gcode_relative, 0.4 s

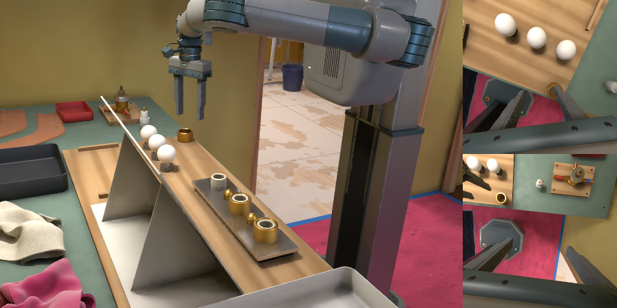R 335 -458 302, 0 0 -100, 0 -100 0, 128. L 461 -195 122, 0 1 -100, 53 -85 -1, 70. Base. Camera 895 1105 567, -37 -84 -39, -92 39 4

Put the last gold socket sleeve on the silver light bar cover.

T1 G91 G1 X-0.2 Y-0.4 Z-0.2
T2 G91 G1 X-2.5 Y-35.3 Z-33.1
